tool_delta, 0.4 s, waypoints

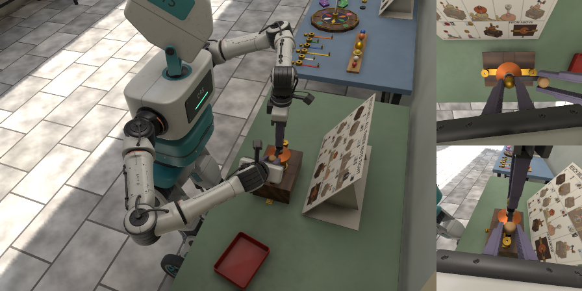R 106 892 804, 33 57 75, 92 0 -40, 29. L 140 872 883, 0 100 0, -25 0 -97, 26. Base. Camera 1093, -6 71 71, 100 8 0

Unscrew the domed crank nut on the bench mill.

R499499500500500500499 L500500500500500390489 B500500500
